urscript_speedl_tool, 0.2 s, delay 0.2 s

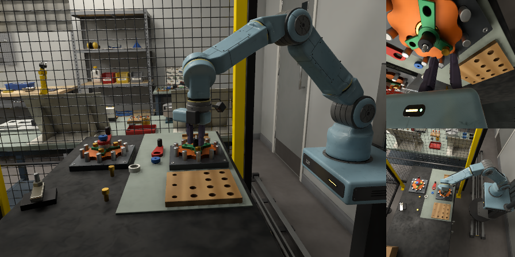R 11 247 754, -1 100 0, 84 1 -54, 25. Base. Camera 318, -1 27 96, 100 3 0

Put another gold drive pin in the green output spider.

speedl(in_tool([-0.102, -0.024, 0.000, 0.12, -0.29, 0.45]), a=5)
rq_move(168)
set_base([0.000, 0.000, 0.00])
